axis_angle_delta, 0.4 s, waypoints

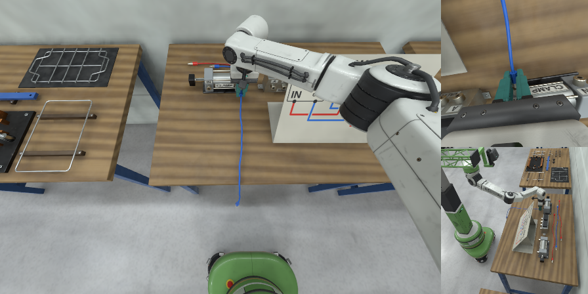R 939 112 911, -3 1 -100, -2 100 1, 14. Base. Head 0 69. Camera 497 195 1434, 36 0 -93, 0 -100 0

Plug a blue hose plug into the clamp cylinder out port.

position: 0.8 0.0 0.1; rotation: -0.21 0.98 0.04 0.4; gripper: 0.0
base: 0.0 0.0 0.0
